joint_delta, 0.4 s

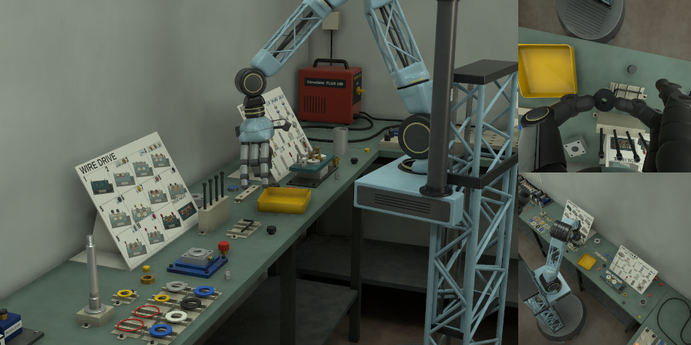R joints 0 20 41 122 -12 51 -62, 446 292 152, -14 -2 -99, -34 94 3, 30, tips 0 -28 158, 30 95 176, 0 25 160, -30 100 174. Torso joints 480. Base. Camera -812 2098 809, 55 -78 -28, -82 -57 -1

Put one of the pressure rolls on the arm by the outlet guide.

R554447441549582461635485t500509496i500500500m500487494r500499500
